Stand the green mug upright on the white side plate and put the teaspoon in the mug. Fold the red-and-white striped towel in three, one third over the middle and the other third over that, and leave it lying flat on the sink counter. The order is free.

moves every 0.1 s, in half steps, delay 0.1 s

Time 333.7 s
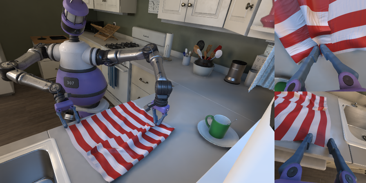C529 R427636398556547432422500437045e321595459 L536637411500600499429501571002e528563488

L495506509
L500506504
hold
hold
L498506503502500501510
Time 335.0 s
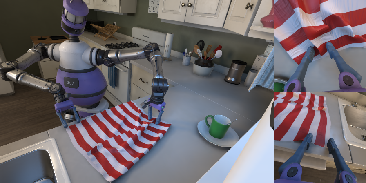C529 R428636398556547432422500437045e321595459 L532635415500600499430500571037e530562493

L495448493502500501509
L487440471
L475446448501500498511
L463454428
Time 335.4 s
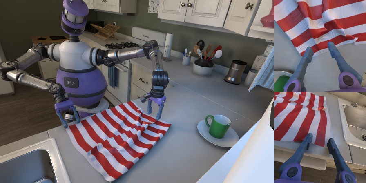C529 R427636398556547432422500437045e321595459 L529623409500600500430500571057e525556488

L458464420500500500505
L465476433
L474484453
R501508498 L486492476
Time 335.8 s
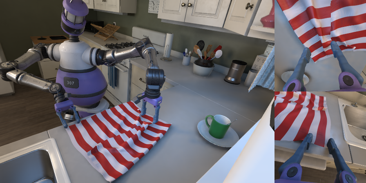C529 R427636398556547432422500437045e321595459 L522617395500600500430500571062e514553474

L498498492
hold
hold
hold
R498508499
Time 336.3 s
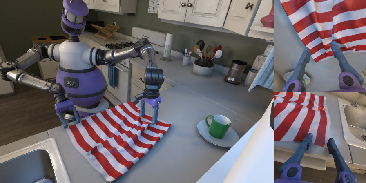C529 R428636398556547432422500437045e322595459 L521617394500600500430500571062e514553473

hold
hold
L500500500
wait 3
L507514511500494500497
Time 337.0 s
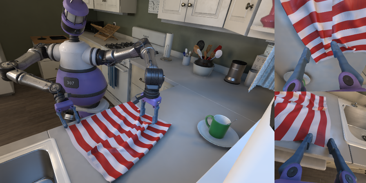C529 R428636398556547432422500437045e321595459 L521617394500600500430500571062e514553473

L517528526500490500492
L532544541500484500500
L537556552500478500491
L531560543500482500500
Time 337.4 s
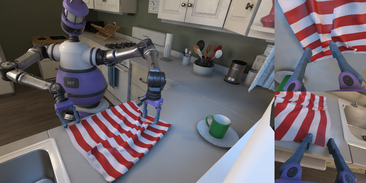C529 R428636398556547432422500437045e321595459 L528627404500600500420500561052e521556481

L519554527502488501500
L509546512
L502538501
L502530492500502500500
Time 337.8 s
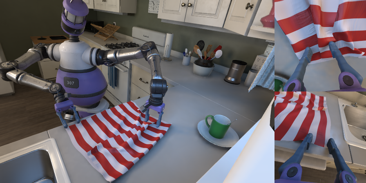C529 R428636398556547432422500437045e321595459 L530636407500600501418500558052e524560483

L506520485500504500500
L509510480500506500500
L513508478500508500500
L515508474500510500500
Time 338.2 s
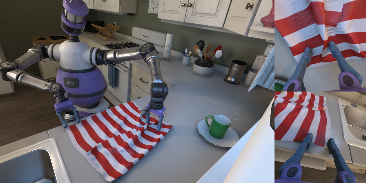C529 R427636398556547432422500437045e321595459 L531638403500600500421500561052e522561479

L516508472500510500500
L514508471500510500500
L513508473500510500500
L510508478
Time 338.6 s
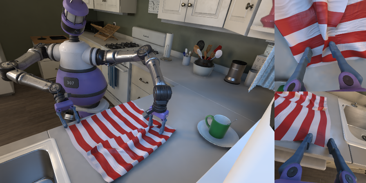C529 R427636398556547432422500437045e321595459 L534638397499600500426499567052e518563473

L508508486500504500507
hold
L504508498501502498500
hold
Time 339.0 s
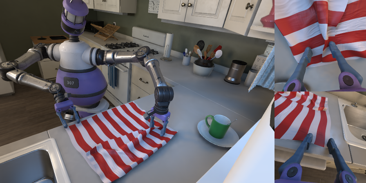C529 R427636398556547432422500437045e321595459 L535638395500600500427500568059e517564471

L500508500500500500511
L498508503
L494508506500500500510
L492508507
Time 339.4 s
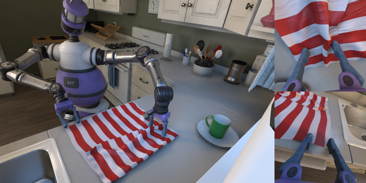C529 R427636398556547432422500437045e321595459 L534638396500600500427500568079e518564472

L491508508500500500510
L492510509
L493508508501500498503
L493510508
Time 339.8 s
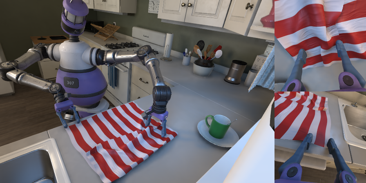C529 R427636398556547432422500437045e321595459 L533638398500600500427500568092e519563474

L493508508
L497500505
L499490502
L500470500e495480504
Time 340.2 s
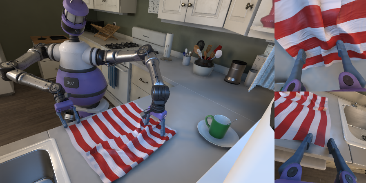C529 R427636398556547432422500437045e321595459 L532637399500600500427500568092e520562475

L498452496500502500492
L484444488499502502500
L472444481498502503481
L459444471495502504500
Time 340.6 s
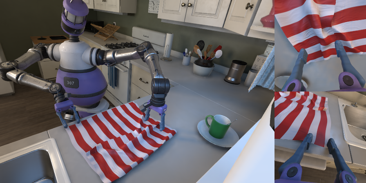C529 R427636398556547432422500437045e321595459 L528626397499600499428500569071e517557475

L448450465494504506493
L454464471494504506500
L471478478
L486490488
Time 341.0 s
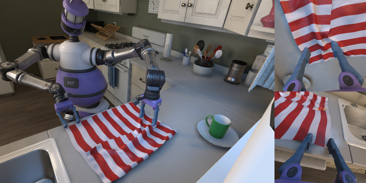C529 R427636398556547432422500437045e321595459 L519617391496600495429500571064e514554473

hold
hold
hold
L499504497499494502500
L499504495499484502503
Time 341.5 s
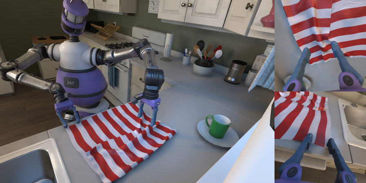C529 R427636398556547432422500437045e321595459 L519617390495600495428500569064e513554472

L496506491498472499500
L494508490498466499500
L494508490497464501500
L495508488497462501505
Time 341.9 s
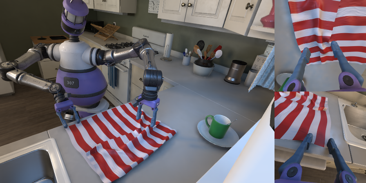C529 R427636398556547432422500437045e321595459 L518618389496600493415501553064e512553472

L494508487498462499500
L494508487498462499500
L494508490497462501500
L494508490496464500500
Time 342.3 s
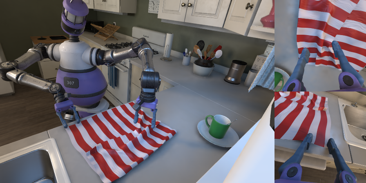C529 R427636398556547432422500437045e321595459 L516620386499599490403502523069e511552470

L493508489496464500500
L494508487497462501503
L495508488498462499500e482490487
L495508488498464499503e481490489
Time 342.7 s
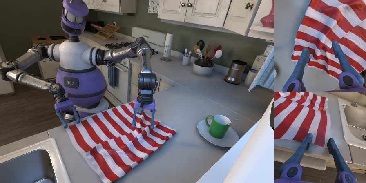C529 R427636398556547432422500437045e321595459 L515621384502599488400502498072e508551468

L494508490497464501500e484494488
L495508488497462501500e489500491
L495508488498462499500e490504490
L494508490498464499500
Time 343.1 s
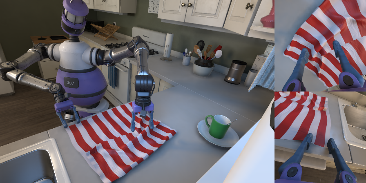C529 R427636398556547432422500437045e321595459 L514622381506599487405502469073e505550466

L494508490497464501500e493506492
L494508490497462501503e494508490
L494510490497462501500
L494508487497462498505
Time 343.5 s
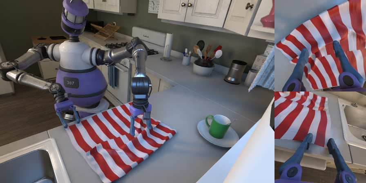C529 R427636398556547432422500437045e321595459 L512624379510599488417501444075e503551463

L494512490497464498500
L493520492497468501500e497514489
L493532496499480502500e504520493
L493538500500492500500
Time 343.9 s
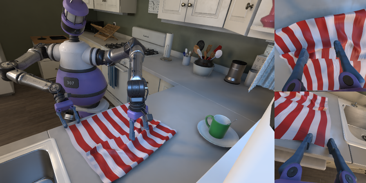C529 R427636398556547432422500437045e321595459 L511627377513599489434500424078e501554461

L487532506
L484522512
L483518513
L484518512
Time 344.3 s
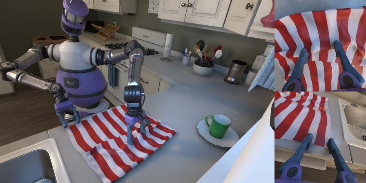C529 R427636398556547432422500437045e321595459 L508633379514598489436500423078e502554461

L485514510
L487508511500500500496
L492480507
L496452507502502501490
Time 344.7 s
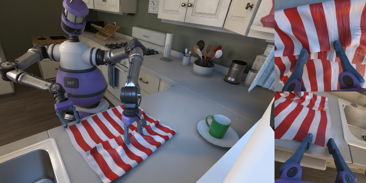C529 R427636398556547432422500437045e321595459 L505635382514598489436500423078e502551463

L496440528503504502500
L491446555502506504495
L488456581504508505500
L486468596506510506494
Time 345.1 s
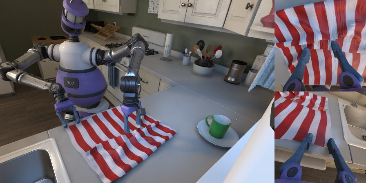C529 R427636398556547432422500437045e321595459 L503622393511599490432500426063e508544474

L486472603507510504500e543472585
L485474605507510504494e540478586
L484474604507510504500e542492587
L485480605508510507497e540502586
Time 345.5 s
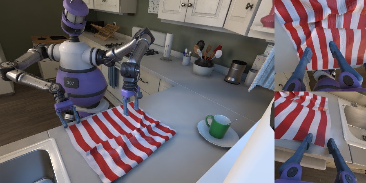C529 R427636398556547432422500437045e321595459 L500616413507599492427500431051e518540494

L489492607509508505500
L491502608509506505500
L492512606509504505500e525514584
L494518603509504505500e514508580
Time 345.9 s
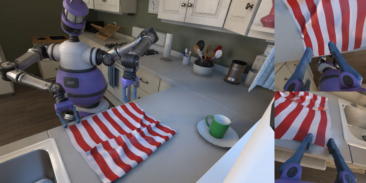C529 R427636398556547432422500437045e321595459 L497615436503600495423499436048e526542513

L495518585509502505500e506502566
L497514561507502504497
L498508531
hold
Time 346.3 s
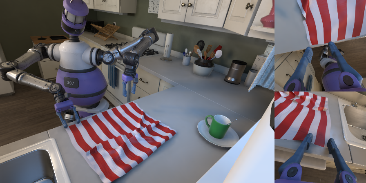C529 R427636398556547432422500437045e321595459 L496618453500600499422499437045e526543525

L502502501
hold
L501500498
hold
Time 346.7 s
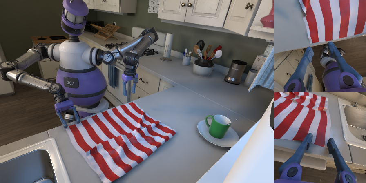C529 R427636398556547432422500437045e321595459 L496618453500600500422500437045e526543525

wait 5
L499500497
hold
hold
hold
R501500498502500501497 L502520504500502500497
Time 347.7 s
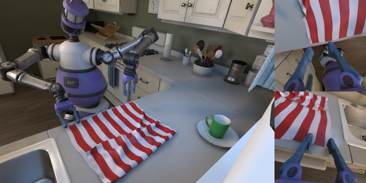C529 R427636398556547432422500437045e321595459 L496618453500600500422500437045e526543524

R500494500502500501493 L506542510500504500494
R502492504 L508562514500504500500
R505496507 L505572515500504500500
R504508505 L504562509
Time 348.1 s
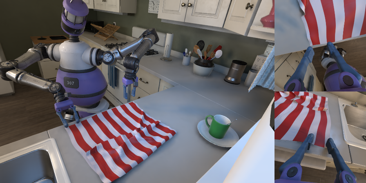C529 R428635399555548432422500437038e322594458 L497628455500600500421500439039e528545523

R502514501 L502546504
R500510500 L500530500
R500508500500500500500 L500520500
R500508500 L500512500
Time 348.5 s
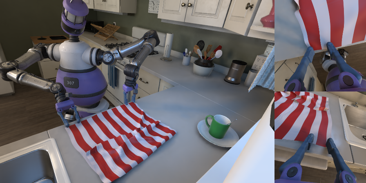C529 R428636399556547432422500437038e322595459 L497638456500600500420500440039e529548521

hold
hold
R500508500502500501496 L500506500500500500495
L498506499
hold
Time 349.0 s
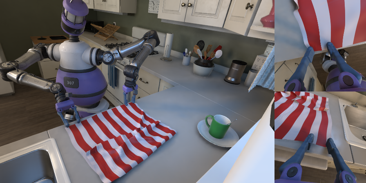C529 R428636399556547432423500437037e322595459 L497638456500600500420500440039e529548521

hold
hold
hold
R502508501502500501490 L499506497502500501490
R505510503 L498506496
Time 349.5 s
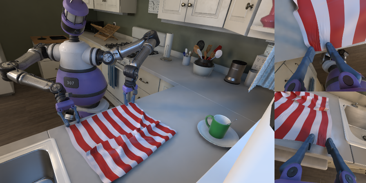C529 R428636399556547432423500437030e322595459 L497638456500600500420500440030e529548520

R506508501502500501490 L496504495500500500490
R507508504 L494506494
R506508501500502500493 L494504494500500500493
R510508503 L494504494
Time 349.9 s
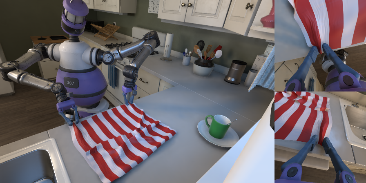C529 R430636400556547432423500437010e323596459 L496638455500600500420500440010e530549519

R508508502502500501495 L494504494500500500495
R510508503 L494506494
R508508502 L493504496
R505510503 L495506497
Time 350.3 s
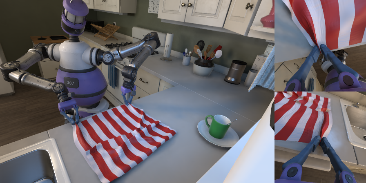C529 R431636401556547432422500437002e325596458 L494638454500600500420500440002e530550517

R503510502 L498506496
hold
hold
hold
R498500508 L494498503503500502500
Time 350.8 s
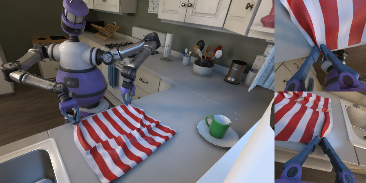C529 R432636401556547432422500437002e325596458 L494638454500600500420500440002e530550517

R491490516502500504500 L486486513507500504500
R481474521504500505500 L477472524511500509500
R472464532505500503500 L469462533515500511500
R464468542507500504500 L463468541520500514500
